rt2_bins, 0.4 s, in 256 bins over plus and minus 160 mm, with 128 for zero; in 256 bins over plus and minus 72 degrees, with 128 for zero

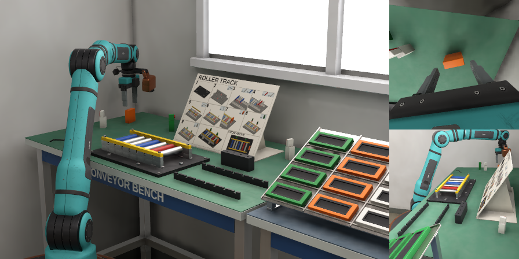R 568 645 916, 0 0 -100, 81 58 0, 74. Base. Camera -496 -1936 1508, 46 85 -25, 88 -48 -1

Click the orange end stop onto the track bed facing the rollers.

0 127 128 110 128 128 129 83 128 128 128
